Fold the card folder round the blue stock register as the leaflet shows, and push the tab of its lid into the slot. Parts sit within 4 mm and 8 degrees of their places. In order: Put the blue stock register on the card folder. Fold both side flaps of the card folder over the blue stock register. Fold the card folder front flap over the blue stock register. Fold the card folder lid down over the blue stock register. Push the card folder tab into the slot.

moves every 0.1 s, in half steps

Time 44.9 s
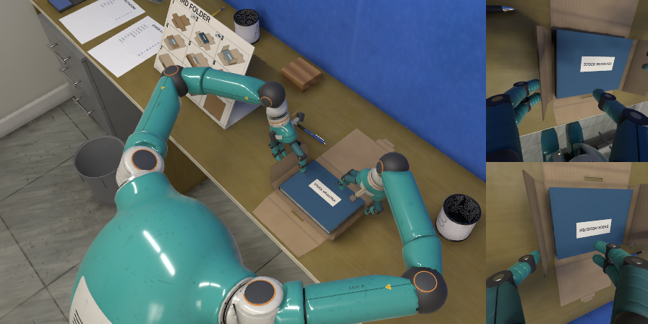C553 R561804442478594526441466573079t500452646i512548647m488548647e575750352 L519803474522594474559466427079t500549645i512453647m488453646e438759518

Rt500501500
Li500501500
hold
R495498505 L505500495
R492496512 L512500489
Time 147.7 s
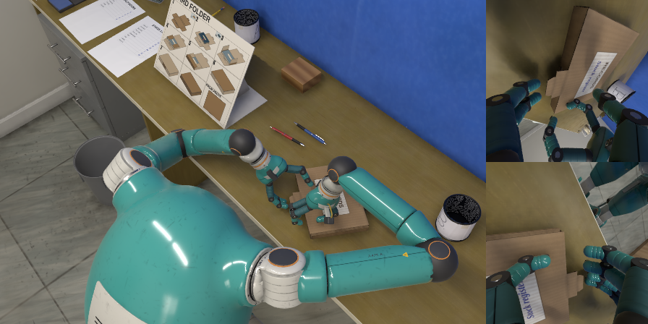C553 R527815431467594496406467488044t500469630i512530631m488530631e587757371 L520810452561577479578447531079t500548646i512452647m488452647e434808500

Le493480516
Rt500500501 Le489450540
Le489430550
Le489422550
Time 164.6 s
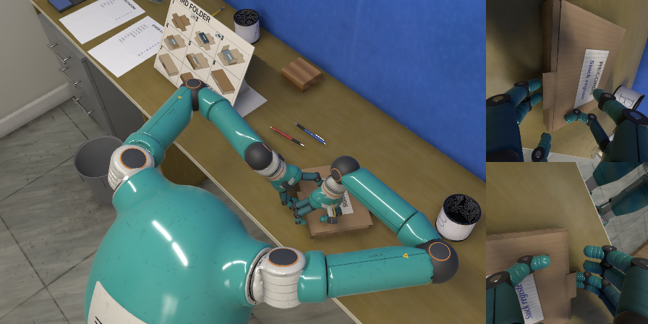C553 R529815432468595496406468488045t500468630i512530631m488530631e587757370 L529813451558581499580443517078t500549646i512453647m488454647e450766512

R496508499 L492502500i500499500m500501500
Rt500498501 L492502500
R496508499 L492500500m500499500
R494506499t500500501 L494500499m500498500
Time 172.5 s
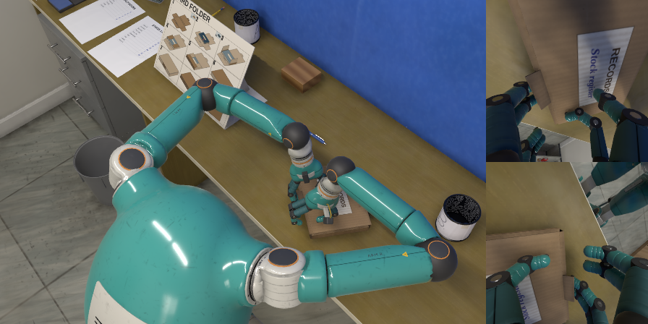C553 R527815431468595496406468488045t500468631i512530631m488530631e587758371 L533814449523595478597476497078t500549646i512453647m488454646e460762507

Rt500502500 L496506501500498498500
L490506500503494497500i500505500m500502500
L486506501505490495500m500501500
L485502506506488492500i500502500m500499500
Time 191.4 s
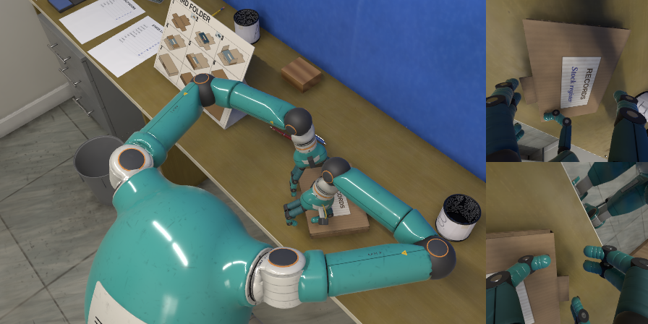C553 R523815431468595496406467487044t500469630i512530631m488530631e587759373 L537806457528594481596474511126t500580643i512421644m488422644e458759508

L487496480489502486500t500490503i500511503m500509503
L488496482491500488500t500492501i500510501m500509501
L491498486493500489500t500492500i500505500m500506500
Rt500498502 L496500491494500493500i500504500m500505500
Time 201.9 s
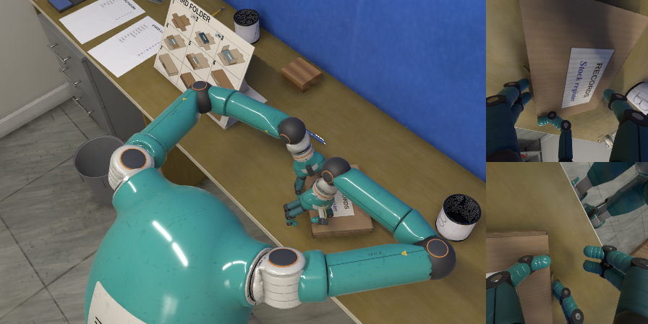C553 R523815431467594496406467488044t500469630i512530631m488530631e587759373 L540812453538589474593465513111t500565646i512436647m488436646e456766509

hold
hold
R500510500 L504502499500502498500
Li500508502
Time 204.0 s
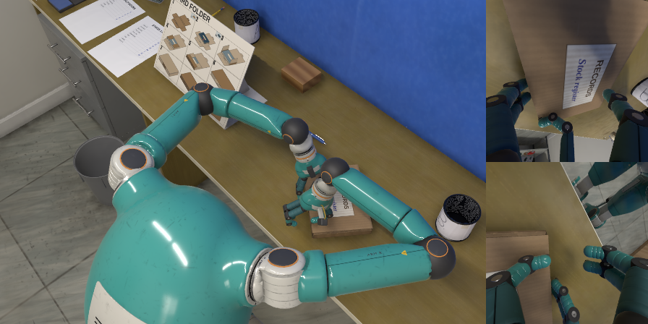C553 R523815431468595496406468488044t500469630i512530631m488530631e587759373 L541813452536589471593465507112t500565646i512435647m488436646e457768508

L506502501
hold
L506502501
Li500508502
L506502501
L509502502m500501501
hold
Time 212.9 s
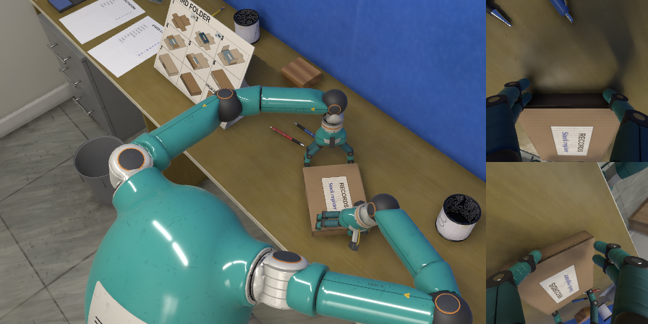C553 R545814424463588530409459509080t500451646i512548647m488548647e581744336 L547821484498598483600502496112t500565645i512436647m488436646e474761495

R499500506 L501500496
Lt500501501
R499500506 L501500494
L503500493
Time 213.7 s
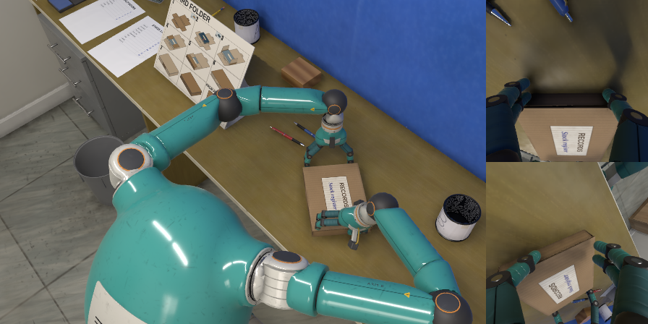C553 R545814425463588529409459510080t500451645i512548647m488548647e581745337 L547821484498599483600501496112t500565646i512436647m488436647e474761495

R500498508t500502500
R500498510
Rt500503501
hold
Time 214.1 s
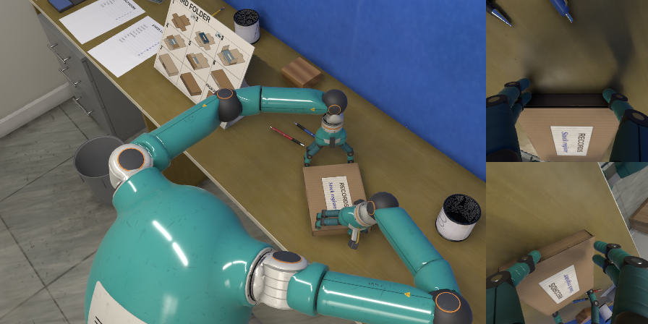C553 R545814425463588529409459510080t500450645i512548647m488548647e582745337 L547821484498599483600502496112t500565645i512436647m488436647e474761495

Lm500501500
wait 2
R499498504t500503501
R500498502 L501502494
R502498498t500504500 L502502498
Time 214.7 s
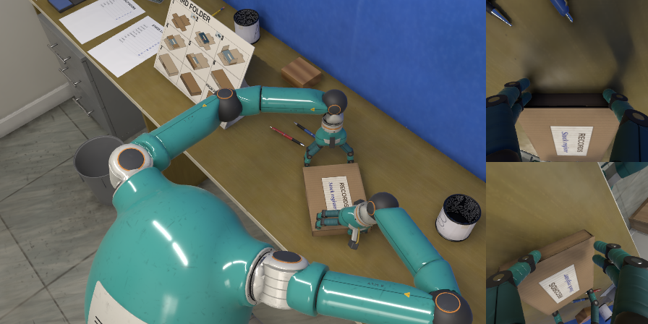C553 R545814425463588529409459510080t500451646i512548647m488548647e581745336 L547821484498599483600502496112t500565645i512436647m488436647e474761495

R501498494 L502502502
R500500490 L501502504
R499502488t500500499 L499500506
R499500488t500498500 L500498508
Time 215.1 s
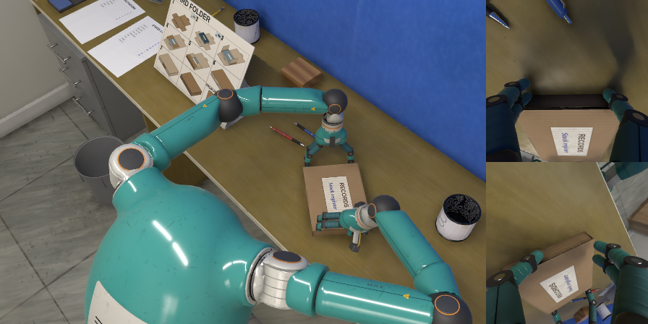C553 R546814423463588530409459508077t500454645i512548647m488548647e580743334 L547821485498598482600501495112t500565645i512436647m488436647e474761495

R499500488t500497500 L500498508
R499500488 L500496508
R499498488 L498496509
R499496488 L500494508
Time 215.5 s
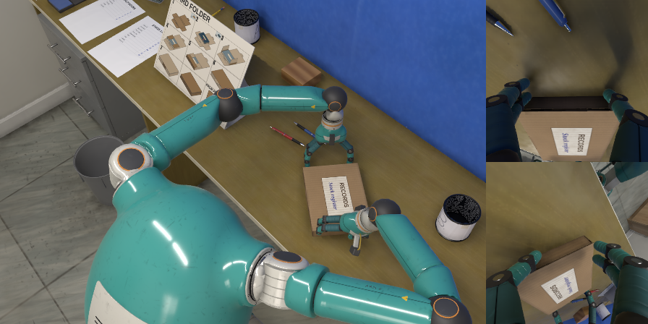C553 R545813421463588530409459508079t500452645i512548647m488548647e579741332 L547820487498598482600501495112t500565645i512436647m488436647e474761495

R498496490 L499494506
R498496492 L499494504
R499498494 L498494502
hold
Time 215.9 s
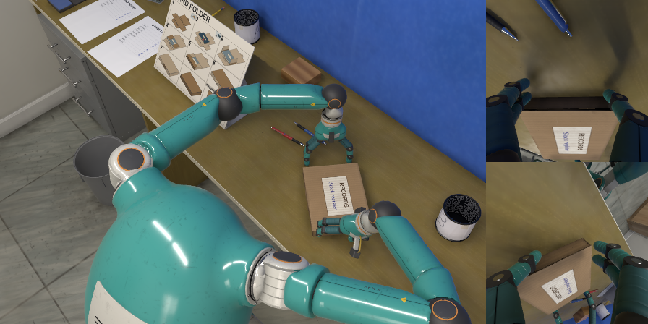C553 R545813419463588530409459508079t500452645i512548647m488548647e578739330 L547819488498598482600502495112t500565645i512436647m488436647e474760495

hold
hold
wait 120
L500496500t500501500i500499499m500498500
L500488500t500504500i500495499m500495500
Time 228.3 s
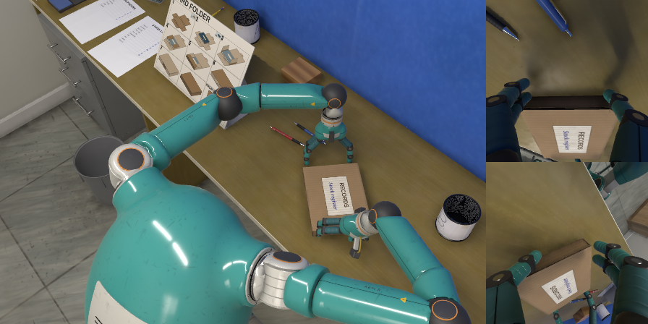C553 R545813419463588530409459508079t500452645i512548647m488548647e578739330 L547818488498598482600502495113t500566645i512436647m488435647e474760495

L500480500502498502500t500505500m500495500
L500476498505498503500t500503500i500496500
L497476495505498505500t500505500i500494500m500495500
L494478493505498505500
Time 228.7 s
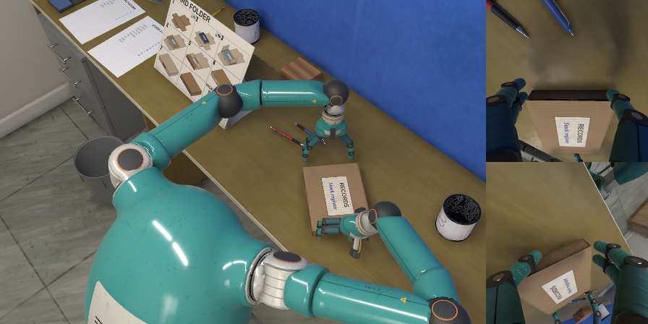C553 R545813419463588530409459508079t500452645i512548647m488548647e578739330 L547813487495599486600504497126t500572645i512428646m488429647e474757495

L498484490505498503500
L499488488503500503500
L501492479503500503500
L504494472505498503500
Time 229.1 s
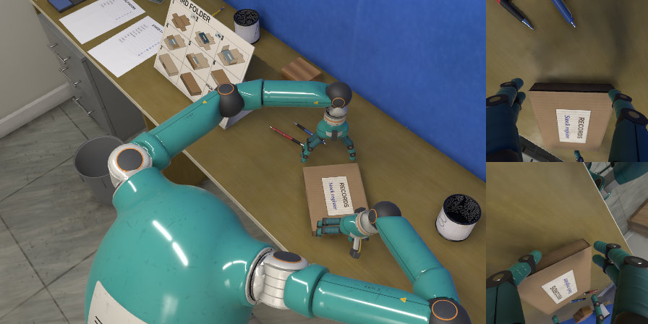C553 R545813419463588530409459508079t500452645i512548647m488548647e578739330 L546811483493599488600507497126t500574645i512427646m488427647e476755494

L505496468505498503500
L505498468505498503500
L505502470505498503500
L503504477507498503500
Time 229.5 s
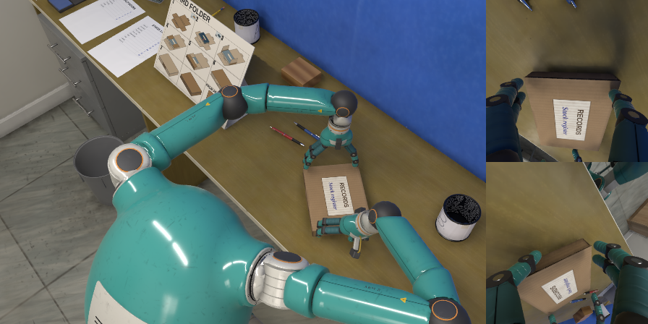C553 R545813419463588530409459508079t500452645i512548647m488548647e578739330 L548811477491599492600509499126t500574645i512427646m488427647e478754490

L502506483505498503500
L502506489503498503500
L501504496
L500504498
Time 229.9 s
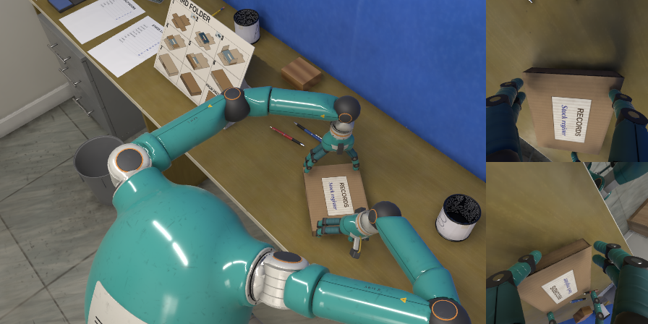C553 R545813419463588530409459508079t500452645i512548647m488548647e578739330 L548812475489599494599511501126t500574645i512427646m488427647e480754488

L500504500
L500504500
L500506500
L500506500
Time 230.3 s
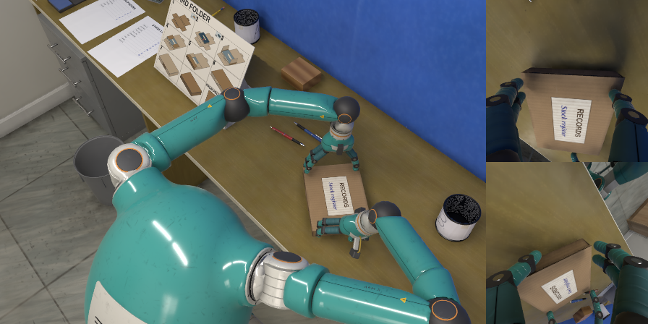C553 R545813419463588530409459508079t500452645i512548647m488548647e578739330 L548812475490599494599510501126t500574645i512427646m488427647e480755489

R502500500 L502508500
L502510500
hold
L500512498
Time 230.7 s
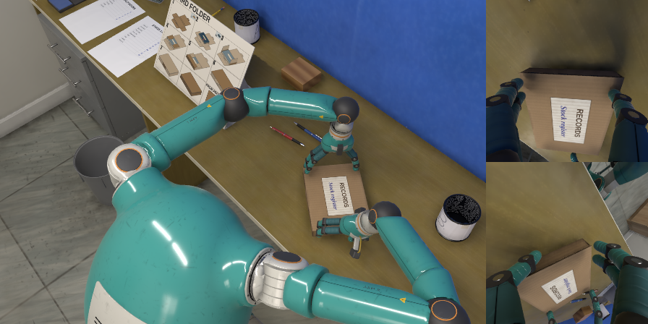C553 R545813419463588530409459508079t500452645i512548647m488548647e577739330 L548813475491599494600509501126t500573645i512427646m488427647e479755489

Lt500501500
hold
Lt500502500
hold
Lt500502500
L500512498
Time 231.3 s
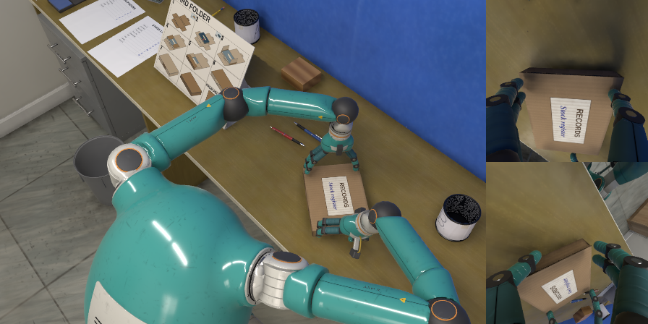C553 R545813419463588530409459508079t500452645i512548647m488548647e577739330 L548813475492600495600508501126t500573646i512427646m488427647e479755489

L498512498
hold
L498512500
L496512501
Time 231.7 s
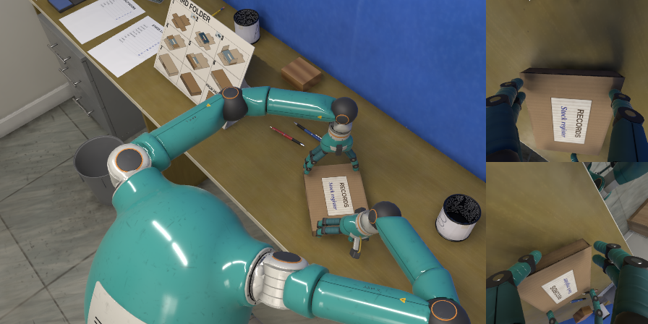C553 R545813418463588530409459508079t500452645i512548647m488548647e577739330 L548813475492600495600508501126t500575646i512427646m488427647e479755490

L496512501t500501499
L496512501
L494512501
hold
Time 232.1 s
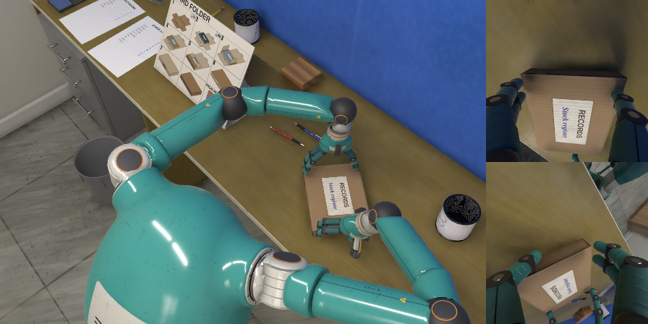C553 R545813418463588530409459508079t500452645i512548647m488548647e577739330 L547813475492600494600508501126t500577644i512427646m488427647e478755491

L496512501t500497501
hold
L496512501t500495502
hold
L497512503t500494503
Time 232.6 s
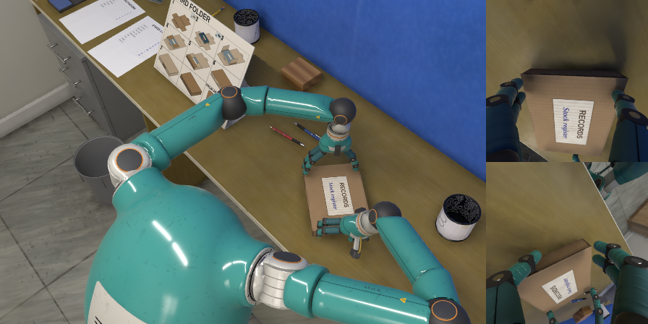C553 R545813418463588530409459508079t500452645i512548647m488548647e577739330 L547813475492600494600508500126t500578644i512427646m488427647e478755491

Lt500493503
L494512501t500492503
Lt500492503
Lt500491504
L494512501t500490504
Lt500489504
L492512502
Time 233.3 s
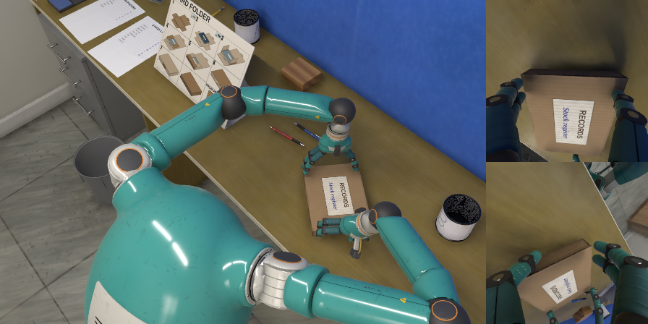C553 R545813418463588530409459508079t500452645i512548647m488548647e577739330 L547813475493600494600507501126t500578644i512427646m488427647e478755491

Lt500488504
L492512500
Lt500487505
Lt500486505
Lt500485505
hold
L492512502t500484505
Lt500484505
Lt500484505
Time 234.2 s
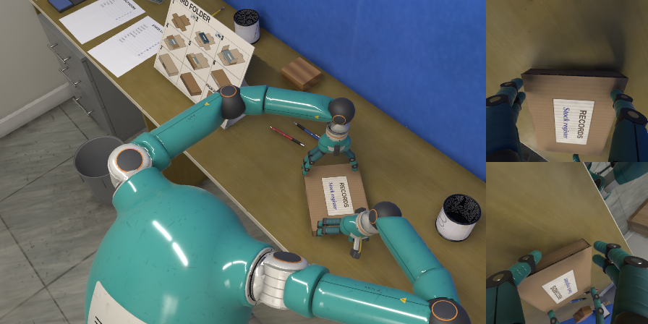C553 R545813418463588530409459508079t500452645i512548647m488548647e577739330 L547813475493600494600507501126t500576645i512427646m488427647e477755492

Lt500484505
Lt500484505
L490514502
L490514500500500508500t500483505
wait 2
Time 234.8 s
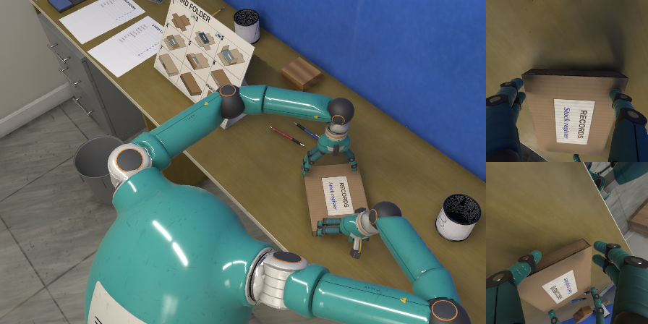C553 R545813418463588530409459508079t500452645i512548647m488548647e577739330 L546813475494600495600506501126t500574645i512427646m488427647e477755492

hold
L490514502
hold
hold
Lt500484505
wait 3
L490516500
hold
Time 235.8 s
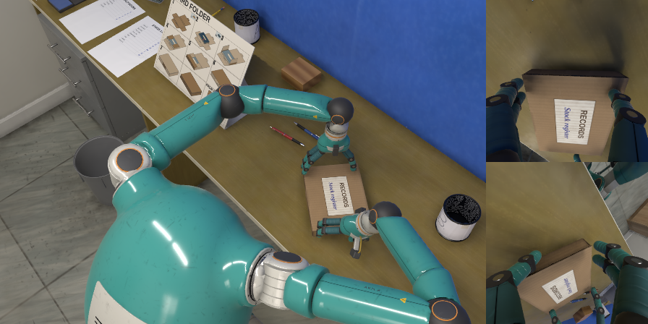C553 R545813418463588530409459508079t500452645i512548647m488548647e577739330 L546813475494600495600506500126t500574646i512427646m488427647e476755493

L490518500
hold
L490518502
L490520500
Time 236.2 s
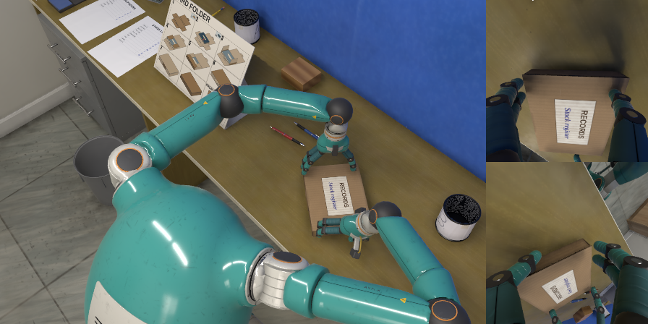C553 R545813418463588530409459508079t500452645i512548647m488548647e577739330 L546813475494600495600506501126t500574646i512427646m488427647e476755493

hold
hold
hold
L490520500
hold
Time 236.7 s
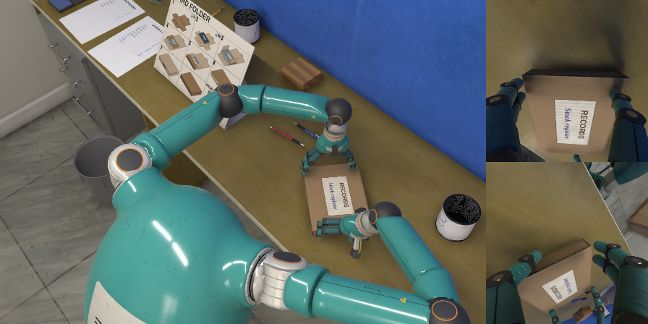C553 R545813418463588530409459508079t500452645i512548647m488548647e577739330 L546813475495600495600505501126t500574645i512427646m488427647e476755493

L488520501
Lt500484504
hold
L490518500t500484505
Lt500483505
hold
L490518500
Lt500482506
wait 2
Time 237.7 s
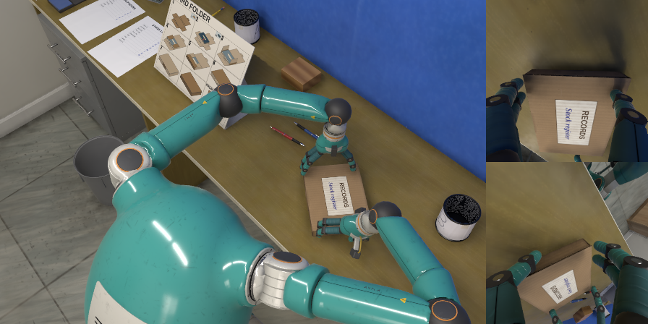C553 R545813418463588530409459508079t500452645i512548647m488548647e577739330 L545814475495600495600505501126t500576645i512427646m488427647e475755494

L488518501t500481506
hold
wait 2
Lt500480506
L488518501
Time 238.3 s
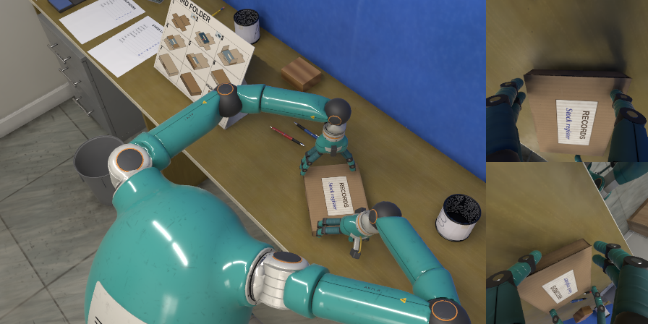C553 R545813418463588530409459508079t500452645i512548647m488548647e577739330 L545814475495600495600505501126t500576645i512427646m488427647e475755494

hold
hold
Lt500479506
L488516501
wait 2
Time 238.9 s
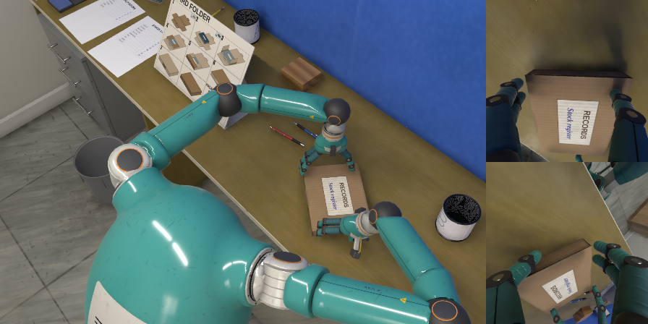C553 R545813418463588530409459508079t500452645i512548647m488548647e577739330 L544813475495600495600505501126t500575645i512427646m488427647e475755494

hold
R500496500 L492514500
R500492500 L494510501
R500486500 L498500500
R500480498 L500492502t500486504i500498499m500497499
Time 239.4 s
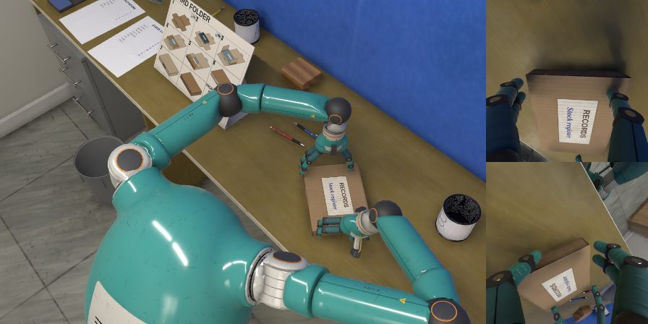C553 R545811418463588530409459508079t500452645i512548647m488548647e577738330 L545812475493600495600507501124t500568648i512427646m488427647e475755494

R500474498 L499482504499500506500t500492502
R501472496t500499500m500501500 L497472507498500500500t500501500i500497499m500497499
R503470495 L494466512497500497500t500515495i500496498m500496498
R503468493t500496500i500504500m500504500 L492466518497500497500t500516494i500498499m500499499
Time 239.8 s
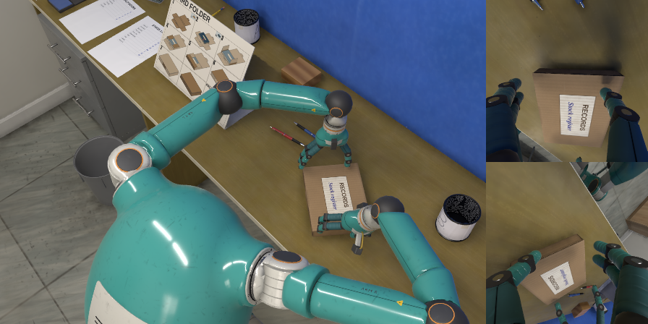C553 R546805418463588530409459508080t500451645i512548647m488548647e575735328 L544807477493600493600507501123t500564649i512424645m488424645e475752494

R503470493498498500500t500496500m500504500 L488468521497500495500t500519492i500494497m500494497
R505470493496498499500t500496500m500504500 L486468522497500495500t500509496i500498499m500498499
R505470495t500495500i500505500m500505500 L485470524497498495500t500511494i500492495m500492495
R503472495498498498500t500497500i500503500m500503500 L485472524497498495500t500501500i500499500m500500499
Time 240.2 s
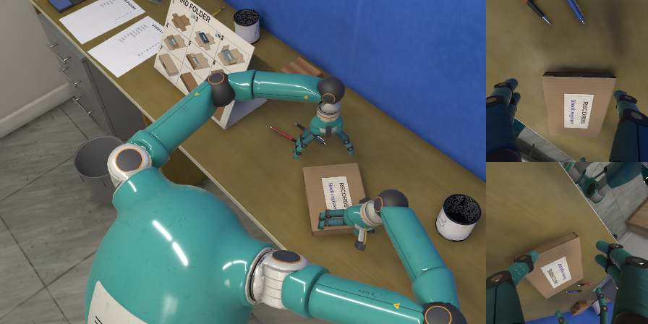C553 R546798416463589528409460508089t500446646i512552647m488552647e573733326 L541800481498600491600503501126t500581642i512419643m488420643e470749499

R505472493498496498500t500493500i500507500m500507500 L485472524494500493500t500508495i500492495m500492495
R507472494496498499500t500497500i500503500m500503500 L485474522494500493500t500499501i500501501m500501501
R507470494496498499500t500492500i500508500m500508500 L483474522497500495500t500507495i500493495m500492495
R507470494t500498500i500502500m500502500 L483476522497500495500t500501499i500499499m500499499
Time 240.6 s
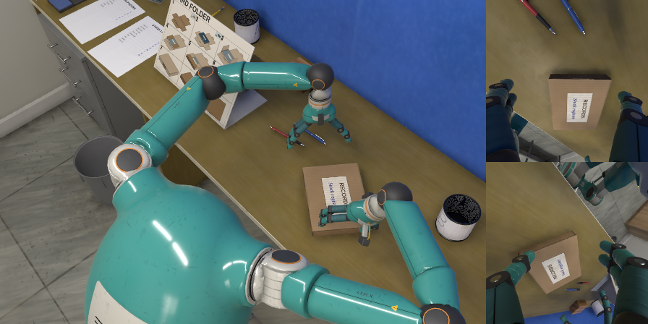C553 R548792415464590525408461507100t500441646i512558647m488558647e573732325 L538794486503599488600498501126t500586640i512415641m488416641e464747504

R509470494498498498500t500491500i500509500m500509500 L480476521497498495500t500510492i500490493m500490493
R509472494498496498500t500498500i500502500m500502500 L480478521495498495500t500502499i500499499m500499499
R509472494498498498500t500493500i500509499m500509499 L480478521495500495500t500509493i500491494m500490494
R510472491496498499500t500498500i500502500m500502500 L478480521497500495500t500502498i500498498m500498498
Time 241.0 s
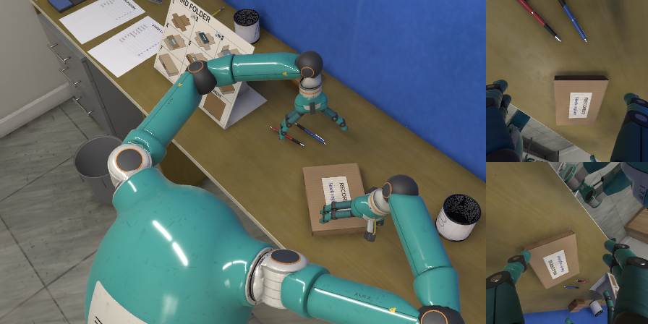C553 R550785413464590523408462506113t500435646i512564647m488564647e572731325 L534789491507599485600493502126t500592635i512409636m488409636e457746508

R508476492t500491500i500509500m500509500 L478480519497500495500t500509492i500489493m500489493
R507480494498498498500t500498500i500502500m500502500 L481482517497498495500t500504496i500495497m500496497
R505486497t500494500i500506500m500506500 L488488511t500507494i500492495m500492495
R503490497m500503500 L494494508498500498500m500496497
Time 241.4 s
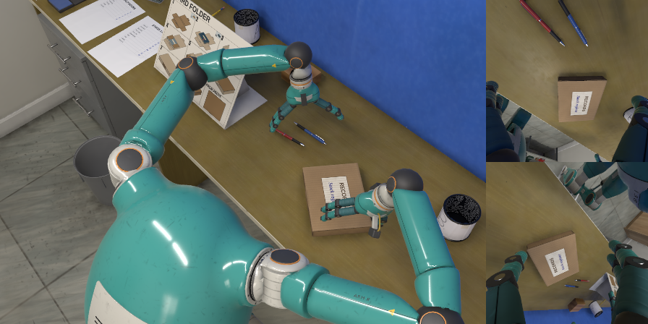C553 R551781412465591521407463506126t500428646i512571647m488571647e571730325 L530785494511598483599490503126t500599628i512400631m488401631e451745511

L497498503t500503497
hold
hold
hold
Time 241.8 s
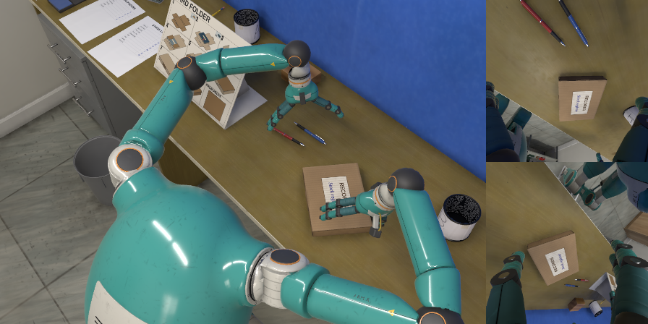C553 R551780412465591521407463506126t500425646i512575647m488574647e571730324 L529785495511598482599489503126t500602626i512397629m488398629e451745511

hold
hold
hold
hold
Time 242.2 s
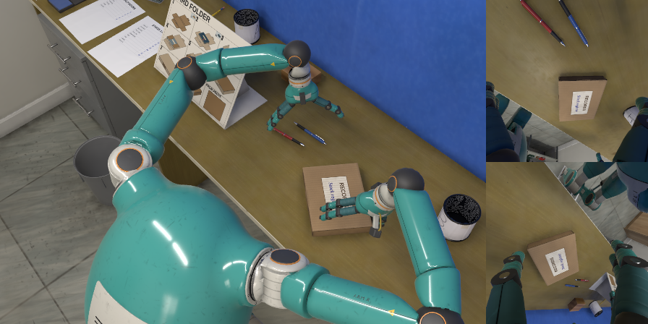C553 R551780412465591521407463506126t500425646i512575647m488574647e571730324 L530785495511598482599489503126t500602626i512397629m488398629e451745511

hold
